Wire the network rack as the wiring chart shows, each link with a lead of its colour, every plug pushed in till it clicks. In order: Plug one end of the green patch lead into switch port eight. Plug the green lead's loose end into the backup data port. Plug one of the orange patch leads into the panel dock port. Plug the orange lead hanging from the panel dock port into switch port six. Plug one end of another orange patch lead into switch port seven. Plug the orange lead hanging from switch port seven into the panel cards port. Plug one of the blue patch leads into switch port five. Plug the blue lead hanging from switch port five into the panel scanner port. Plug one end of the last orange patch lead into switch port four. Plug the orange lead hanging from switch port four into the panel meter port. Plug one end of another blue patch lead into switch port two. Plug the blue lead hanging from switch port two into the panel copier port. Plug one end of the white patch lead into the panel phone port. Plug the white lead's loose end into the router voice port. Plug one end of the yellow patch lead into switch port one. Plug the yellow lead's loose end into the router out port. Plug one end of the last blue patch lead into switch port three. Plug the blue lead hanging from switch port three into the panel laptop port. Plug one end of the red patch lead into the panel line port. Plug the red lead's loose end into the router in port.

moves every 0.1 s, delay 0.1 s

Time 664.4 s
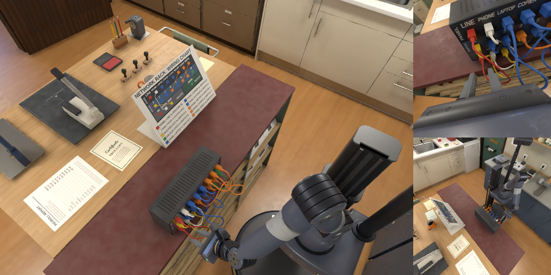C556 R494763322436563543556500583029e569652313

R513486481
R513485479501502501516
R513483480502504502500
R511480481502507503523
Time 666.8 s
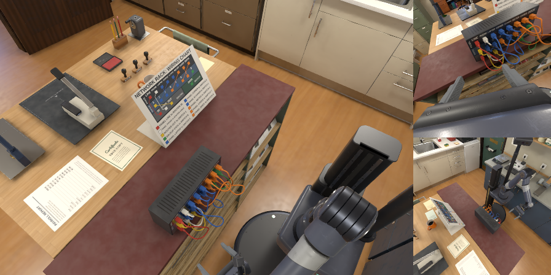C556 R507742302444552565576499566090e581649303

done
